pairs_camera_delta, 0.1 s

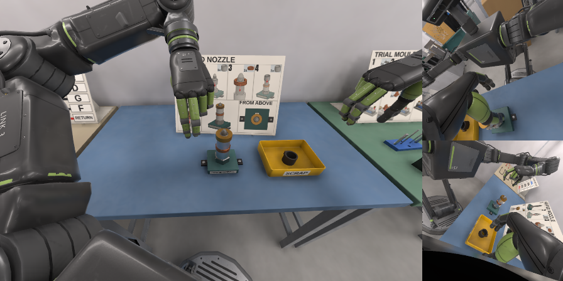R 363 -53 328, 0 73 68, -100 0 0, 63, tips 15 7 124, 24 86 125, 6 85 125, -10 40 66, -22 39 60. L -53 -46 327, 0 73 69, -27 -66 70, 66, tips 16 -6 125, 23 -87 126, 6 -87 126, -10 -40 66, -21 -39 60. Base. Head 22 43. Camera 1253, 0 -73 -68

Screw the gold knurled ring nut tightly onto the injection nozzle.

R: position x=+0 y=+0 z=+0 grip=+1 thumb thumb_x=+0 thumb_y=-1 thumb_z=+0 index index_x=+0 index_y=+0 index_z=+0 middle middle_x=+0 middle_y=+0 middle_z=+0 ring ring_x=+0 ring_y=+0 ring_z=-1 little little_x=+1 little_y=+0 little_z=-1 | L: position x=-29 y=+2 z=-13 rotation rx=-0.6 ry=-6.2 rz=-5.8 grip=+1 thumb thumb_x=+0 thumb_y=+0 thumb_z=+0 index index_x=+0 index_y=-1 index_z=+0 middle middle_x=+0 middle_y=+0 middle_z=+0 ring ring_x=+0 ring_y=+0 ring_z=-1 little little_x=+0 little_y=+0 little_z=+0 | base forward=+0 left=+0 turn_left=+0.0
